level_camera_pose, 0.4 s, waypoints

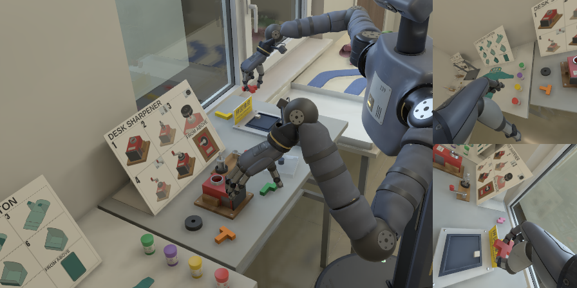R 75 834 1642, -2 100 -1, -93 -2 -37, 18, tips 15 23 124, 16 68 125, 6 45 63, -10 43 56, -22 42 51. L 35 701 855, 0 100 0, 100 0 8, 96, tips 15 12 123, 21 -106 124, 4 -106 125, -13 -107 122, -28 -104 102. Base. Camera 1832, -5 55 83, 100 8 0
R519709661498600499407498463018t500500500i500500500m500500500r500500500l500500500 L509675464500600500600500508096t500500500i500500500m500500500r500500500l500500500 B500500500

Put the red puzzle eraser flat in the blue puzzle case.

R523714652499600498433497426003t501513497i501487497l501500501
